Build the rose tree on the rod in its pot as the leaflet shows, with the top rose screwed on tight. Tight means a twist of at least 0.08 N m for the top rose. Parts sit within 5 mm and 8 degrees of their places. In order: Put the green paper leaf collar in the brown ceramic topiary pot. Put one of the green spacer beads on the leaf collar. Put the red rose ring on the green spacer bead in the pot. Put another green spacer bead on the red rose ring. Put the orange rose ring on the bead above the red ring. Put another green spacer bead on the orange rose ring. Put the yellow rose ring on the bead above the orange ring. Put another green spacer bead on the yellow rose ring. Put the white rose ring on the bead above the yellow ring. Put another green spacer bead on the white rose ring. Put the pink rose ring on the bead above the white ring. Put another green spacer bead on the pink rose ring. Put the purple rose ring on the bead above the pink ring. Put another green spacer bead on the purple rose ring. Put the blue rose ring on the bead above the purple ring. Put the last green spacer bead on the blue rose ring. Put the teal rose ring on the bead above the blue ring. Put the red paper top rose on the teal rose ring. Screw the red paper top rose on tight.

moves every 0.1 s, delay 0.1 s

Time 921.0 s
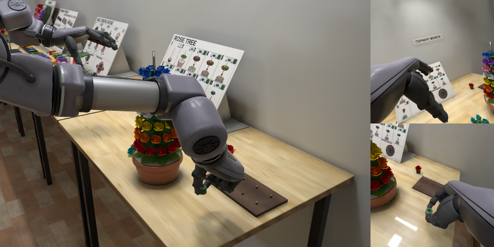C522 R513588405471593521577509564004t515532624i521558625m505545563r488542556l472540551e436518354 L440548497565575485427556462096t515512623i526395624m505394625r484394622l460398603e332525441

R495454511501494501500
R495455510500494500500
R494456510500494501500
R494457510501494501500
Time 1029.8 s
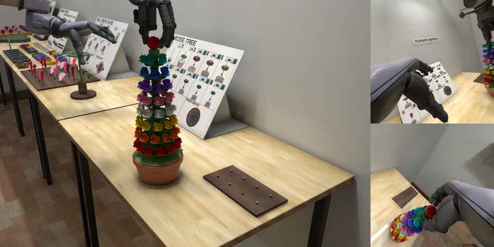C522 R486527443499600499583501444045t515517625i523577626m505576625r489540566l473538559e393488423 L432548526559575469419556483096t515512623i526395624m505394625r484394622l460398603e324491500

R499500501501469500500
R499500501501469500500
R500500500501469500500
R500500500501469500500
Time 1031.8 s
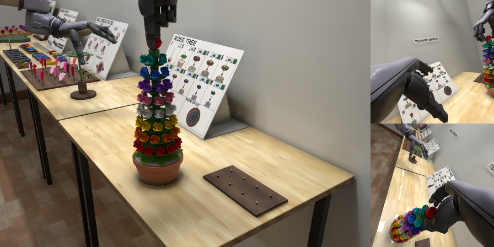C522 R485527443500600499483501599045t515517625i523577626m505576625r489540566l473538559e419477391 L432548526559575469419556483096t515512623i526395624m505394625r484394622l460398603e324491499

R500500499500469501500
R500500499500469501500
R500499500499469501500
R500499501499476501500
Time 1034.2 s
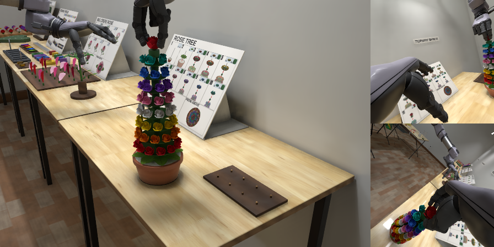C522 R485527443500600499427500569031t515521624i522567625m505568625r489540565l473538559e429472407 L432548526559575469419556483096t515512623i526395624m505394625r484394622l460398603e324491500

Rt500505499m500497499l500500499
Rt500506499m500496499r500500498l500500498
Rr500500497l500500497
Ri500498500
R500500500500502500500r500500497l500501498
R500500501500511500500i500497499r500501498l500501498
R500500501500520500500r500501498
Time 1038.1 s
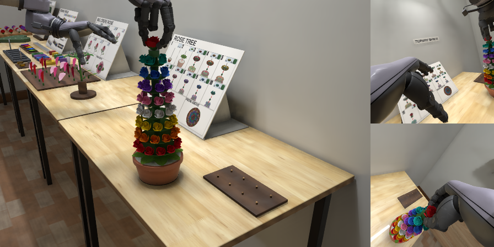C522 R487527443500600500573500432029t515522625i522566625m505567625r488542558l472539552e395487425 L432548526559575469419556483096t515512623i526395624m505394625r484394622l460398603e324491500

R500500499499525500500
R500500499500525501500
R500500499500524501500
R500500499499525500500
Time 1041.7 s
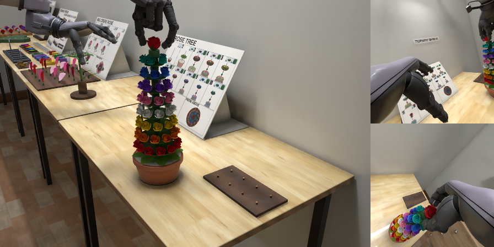C522 R486527444499600499596500472044t515517625i523576626m505577626r489540566l473537559e390490416 L432548526559575469419556483096t515512623i526395624m505394625r484394622l460398603e324491500

R499499500501469500500
R500500500501469500500
R500501500501469500500
R499501500501470501500
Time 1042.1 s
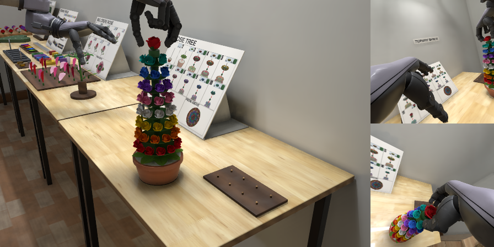C522 R486527444500600499597500524044t515517625i523576626m505577626r489540566l473537559e390490404 L432548526559575469419556483096t515512623i526395624m505394625r484394622l460398603e324491500

R498501499501469501500
R499500500501469500500
R500499500501469500500
R500500500501468501500
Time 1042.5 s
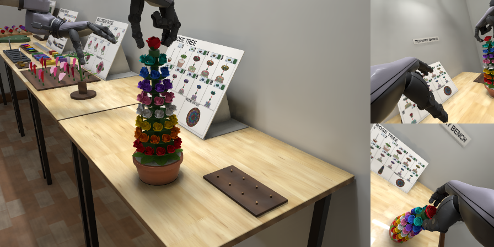C522 R485527444500600499575500566044t515517625i523576626m505577626r489540566l473537559e395487392 L432548526559575469419556483096t515512623i526395624m505394625r484394622l460398603e324491500

R500500499500468501500
R499500499500469501500
R499500500501469502500
R500500499501469502500
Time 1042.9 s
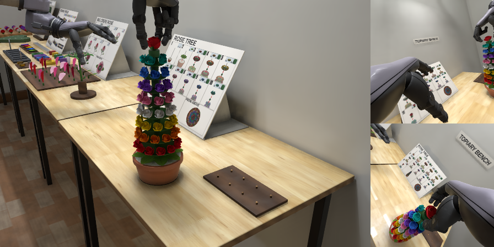C522 R485527444500600499541501591044t515517625i523576626m505577626r489540566l473537559e405482385 L432548526559575469419556483096t515512623i526395624m505394625r484394622l460398603e324491500

R500499499501469501500
R499500499500469501500
R500500499500468501500
R501499499500468501500
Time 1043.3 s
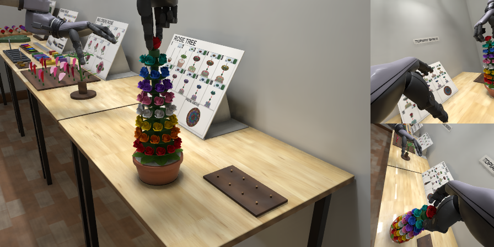C522 R485527444500600500489500599044t515517625i523576626m505577626r489540566l473537559e415478388 L432548526559575469419556483096t515512623i526395624m505394625r484394622l460398603e324491500

R500499499500469501500
R500500499500468501500
R500500499500468501500
R500500499500469501500
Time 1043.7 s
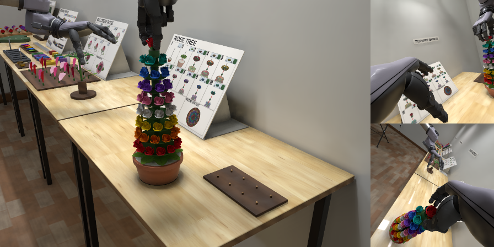C522 R485527443500600500444500583044t515517625i523576626m505577626r489540566l473537559e425474399 L432548526559575469419556483096t515512623i526395624m505394625r484394622l460398603e324491499

R500500498499471501500
R499500499499482500500
hold
hold
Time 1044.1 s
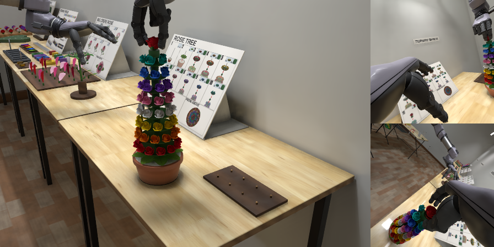C522 R484527443500600500427500568044t515517625i523576626m505577626r489540566l473537559e429472407 L432548526559575469419556483096t515512623i526395624m505394625r484394622l460398603e324491500

hold
Rt500502500i500497500m500498500
R501500500t500506500i499494500m500494500
hold
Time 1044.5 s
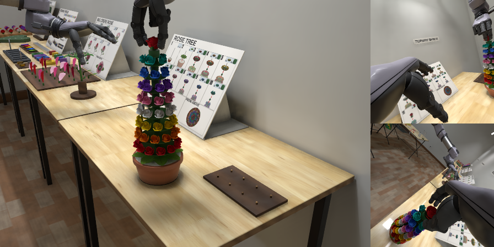C522 R485527443500600500427500569040t515519625i523573626m505575626r489540566l473537559e429472407 L432548526559575469419556483096t515512623i526395624m505394625r484394622l460398603e324491500

Rt500505500i499494500m500494500
Rt500500499i499494500m500494500
Ri499494500m500494500
Ri499493500m500499500
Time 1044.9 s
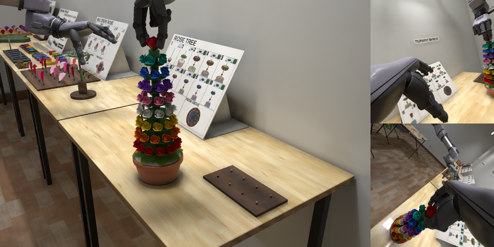C522 R485527443500600500427500569031t515520624i522566626m505567626r489540566l473537559e429472407 L432548526559575469419556483096t515512623i526395624m505394625r484394622l460398603e324491500

R500500500t500503500i500498499m500498499
Rt501509499i500498498m500497498r500500499l500500499
Ri500498499r500500497l500500497
Rt500506499
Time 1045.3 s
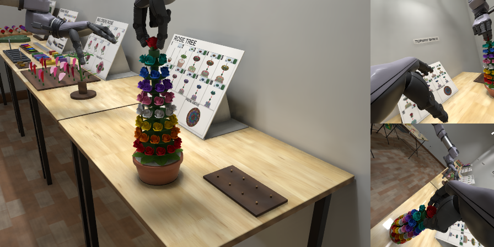C522 R485527443500600500427500569030t515522624i522565625m505567625r489540564l473537557e429472407 L432548526559575469419556483096t515512623i526395624m505394625r484394622l460398603e324491500

Rr500500497
Rr500500497l500501498
hold
Rr500501498l500501498
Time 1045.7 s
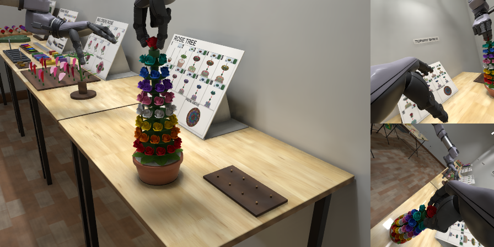C522 R485527443500600500427500569030t515522624i522565626m505567625r489540560l473538555e429472407 L432548526559575469419556483096t515512623i526395624m505394625r484394622l460398603e324491500

hold
R500500500500502500500t501506499i500497499r500501499
R500499500500510500500
R500499500500520500500l500501499
R500499500500524500500t500507499r500500499
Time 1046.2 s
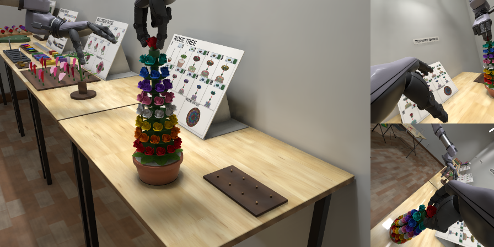C522 R485527443500600499435500576030t515522624i522565625m505567625r488541559l473539554e427473402 L432548526559575469419556483096t515512623i526395624m505394625r484394622l460398603e324491500

R501499501500525500500
R501499501500525500500m500496499r500501499l500500499
R501499501501525500500t501507499i500496499r500501499
R501499501501525500500
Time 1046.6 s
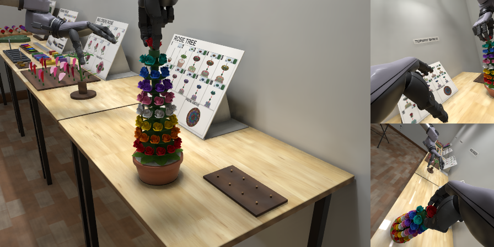C522 R485527443499600499473500596029t515522624i522565625m505567625r488542558l472539553e420476393 L432548526559575469419556483096t515512623i526395624m505394625r484394622l460398603e324491500

R500499501500525499500
R501499501500525499500
R501499501500525500500
R501499501500525500500
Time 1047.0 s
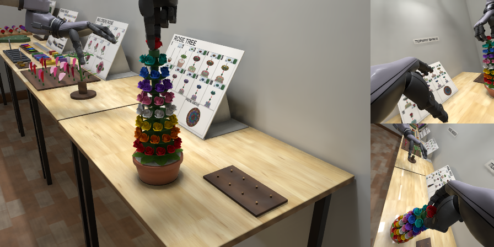C522 R485527444499600499507501600029t515522624i522565625m505567625r488542558l472539552e412479386 L432548526559575469419556483096t515512623i526395624m505394625r484394622l460398603e324491500

R501499501500525499500
R501499501500524499500
R501499501500524500500
R501499501500525500500
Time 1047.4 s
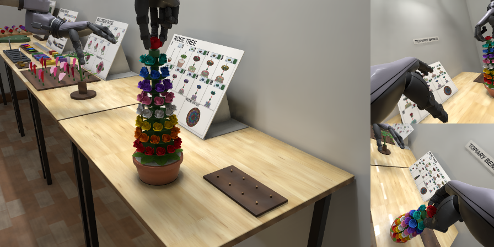C522 R485527444499600500548501588030t515522624i522565625m505567625r488542558l472539552e404483385 L432548526559575469419556483096t515512623i526395624m505394625r484394622l460398603e324491500

R501499501500525499500
R501499500500525499500
R501499501499525500500
R501499500499525500500
